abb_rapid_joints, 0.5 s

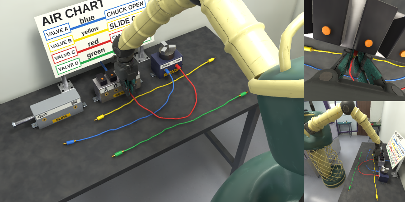R joints 115 18 8 80 -26 -37 25, 847 -357 56, 0 0 -100, -29 -96 0, 12. Torso joints 780. Base. Camera 60 306 1131, 47 -47 -75, -73 -69 -2
MoveAbsJ [114.6,18.5,8.2,80.1,-26.0,-37.2,24.8], vmax, fine, tool0;
g_MoveTo 12.3;
Set_torso [780.0];
Set_base [0.0,0.0,0.0];

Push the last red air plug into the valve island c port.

MoveAbsJ [115.2,18.3,7.9,81.4,-26.2,-35.9,25.0], vmax, fine, tool0;
g_MoveTo 0.0;
Set_base [0.1,0.0,0.0];
